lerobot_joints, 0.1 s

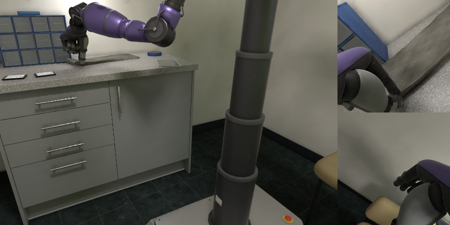R joints 70 5 -66 109 34 -114 77, 659 81 1328, 0 0 -100, 100 0 0, 168, tips 26 -18 216, 37 182 218, 7 183 219, -22 184 213, -49 181 180. L joints -22 1 129 90 38 -66 -30, -457 936 947, -3 11 -99, 15 -98 -12, 0, tips 27 -67 218, 29 -93 221, 11 -79 110, -18 -76 98, -39 -73 89. Torso joints 759. Camera -663 -636 1231, 43 82 -39, 89 -46 0
{"right_j1.pos": 69.6, "right_j2.pos": 5.0, "right_j3.pos": -66.0, "right_j4.pos": 108.7, "right_j5.pos": 34.1, "right_j6.pos": -114.2, "right_j7.pos": 77.4, "right_grip.pos": 100, "right_thumb_x.pos": 26.2, "right_thumb_y.pos": -18.5, "right_thumb_z.pos": 216.2, "right_index_x.pos": 36.9, "right_index_y.pos": 182.4, "right_index_z.pos": 218.3, "right_middle_x.pos": 6.9, "right_middle_y.pos": 183.1, "right_middle_z.pos": 219.3, "right_ring_x.pos": -21.9, "right_ring_y.pos": 183.8, "right_ring_z.pos": 212.8, "right_little_x.pos": -49.1, "right_little_y.pos": 180.7, "right_little_z.pos": 180.0, "left_j1.pos": -21.7, "left_j2.pos": 1.1, "left_j3.pos": 129.3, "left_j4.pos": 89.8, "left_j5.pos": 37.7, "left_j6.pos": -65.9, "left_j7.pos": -30.3, "left_grip.pos": 0, "left_thumb_x.pos": 26.7, "left_thumb_y.pos": -67.2, "left_thumb_z.pos": 218.0, "left_index_x.pos": 29.3, "left_index_y.pos": -93.4, "left_index_z.pos": 220.8, "left_middle_x.pos": 11.2, "left_middle_y.pos": -78.6, "left_middle_z.pos": 109.6, "left_ring_x.pos": -17.9, "left_ring_y.pos": -75.5, "left_ring_z.pos": 98.0, "left_little_x.pos": -38.6, "left_little_y.pos": -73.1, "left_little_z.pos": 88.9, "t1.pos": 758.9}

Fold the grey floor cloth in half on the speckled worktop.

{"right_j1.pos": 69.6, "right_j2.pos": 5.1, "right_j3.pos": -65.9, "right_j4.pos": 108.7, "right_j5.pos": 34.1, "right_j6.pos": -114.2, "right_j7.pos": 77.4, "right_grip.pos": 100, "right_thumb_x.pos": 26.1, "right_thumb_y.pos": -18.5, "right_thumb_z.pos": 216.2, "right_index_x.pos": 36.9, "right_index_y.pos": 182.3, "right_index_z.pos": 218.3, "right_middle_x.pos": 6.9, "right_middle_y.pos": 183.1, "right_middle_z.pos": 219.3, "right_ring_x.pos": -22.0, "right_ring_y.pos": 183.8, "right_ring_z.pos": 212.8, "right_little_x.pos": -49.1, "right_little_y.pos": 180.7, "right_little_z.pos": 180.0, "left_j1.pos": -21.8, "left_j2.pos": 0.9, "left_j3.pos": 129.3, "left_j4.pos": 90.0, "left_j5.pos": 37.6, "left_j6.pos": -66.7, "left_j7.pos": -30.0, "left_grip.pos": 0, "left_thumb_x.pos": 29.8, "left_thumb_y.pos": -103.1, "left_thumb_z.pos": 203.6, "left_index_x.pos": 35.7, "left_index_y.pos": -53.2, "left_index_z.pos": 203.7, "left_middle_x.pos": 11.2, "left_middle_y.pos": -78.2, "left_middle_z.pos": 110.0, "left_ring_x.pos": -18.2, "left_ring_y.pos": -75.7, "left_ring_z.pos": 97.8, "left_little_x.pos": -37.8, "left_little_y.pos": -73.0, "left_little_z.pos": 88.9, "t1.pos": 758.9}
